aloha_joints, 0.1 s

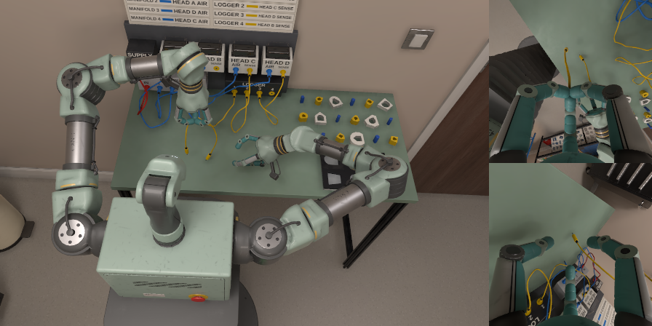R joints 99 64 -117 119 136 -37 -47, 426 -157 945, 9 76 -64, 8 63 77, 59, tips 0 -38 147, 33 19 147, -33 19 147. L joints 110 11 -81 95 -113 126 43, 426 -12 1129, 0 0 -100, 100 -1 0, 0, tips 0 7 134, 7 -5 134, -7 -5 134. Torso joints 351. Base. Camera -284 -134 2035, 53 -3 -85, 2 -100 5
[1.922, 0.198, -1.410, 1.660, -1.974, 2.191, 0.749, 0.00, 0.000, 0.007, 0.134, 0.007, -0.005, 0.134, -0.007, -0.005, 0.134, 1.723, 1.118, -2.039, 2.075, 2.378, -0.650, -0.825, 0.42, 0.000, -0.038, 0.147, 0.033, 0.019, 0.147, -0.033, 0.019, 0.147, 0.351, 0.000, 0.000, 0.000]

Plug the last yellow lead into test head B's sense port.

[1.922, 0.197, -1.410, 1.660, -1.974, 2.191, 0.749, 0.00, 0.000, 0.002, 0.130, 0.001, -0.001, 0.129, -0.001, -0.001, 0.129, 1.723, 1.118, -2.039, 2.075, 2.378, -0.650, -0.825, 0.42, 0.000, -0.038, 0.147, 0.032, 0.018, 0.147, -0.033, 0.018, 0.146, 0.351, 0.000, 0.000, 0.000]
